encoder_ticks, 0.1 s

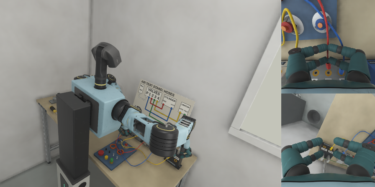R joints 58 122 -67 132 -81 76 73, 270 -450 220, 0 0 -100, -50 87 0, 22, tips 19 -19 109, 19 19 109, -19 19 109, -19 -19 109. L joints 85 16 -119 114 69 -65 14, 317 14 44, 6 0 -100, 2 100 0, 0, tips 19 6 110, 19 -8 110, -19 -8 110, -19 7 110. Torso joints 829. Base. Camera -439 -681 856, 72 57 -39, 66 -73 15
2709,3432,1290,3547,1126,2912,2875,22,19,-19,109,19,19,109,-19,19,109,-19,-19,109,3020,2227,695,3343,2832,1307,2203,0,19,6,110,19,-8,110,-19,-8,110,-19,7,110,829,0,0,2048

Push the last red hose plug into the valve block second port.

2709,3432,1290,3547,1126,2912,2875,22,19,-19,109,19,20,109,-19,19,109,-19,-19,109,3020,2228,695,3344,2832,1307,2203,0,19,2,107,19,-2,106,-19,-2,106,-19,2,106,829,0,0,2048
